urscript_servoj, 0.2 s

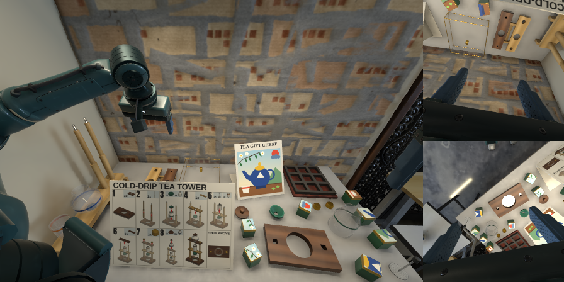R joints 106 44 -70 108 -67 115 -108, 376 -180 504, 0 0 -100, 0 100 0, 110. L joints 111 78 -89 122 78 -100 62, 418 389 438, 38 27 -88, -40 91 10, 80. Torso joints 489. Base. Head 27 33. Camera 109 41 677, 74 38 -55, 46 -89 0
servoj([1.8555, 0.7631, -1.2160, 1.8912, -1.1668, 2.0095, -1.8841]) # right
rq_move(0) # right
servoj([1.9400, 1.3643, -1.5487, 2.1359, 1.3591, -1.7494, 1.0867]) # left
rq_move(68) # left
set_torso([0.489])
set_base([0.000, 0.000, 0.0000])
set_head([0.4734, 0.5809])

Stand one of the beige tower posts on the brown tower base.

servoj([1.8562, 0.7628, -1.2160, 1.8918, -1.1668, 2.0100, -1.8833]) # right
servoj([1.9167, 1.5100, -1.5450, 2.2130, 1.2434, -1.7149, 1.0808]) # left
rq_move(74) # left
set_base([0.000, 0.000, -0.0001])
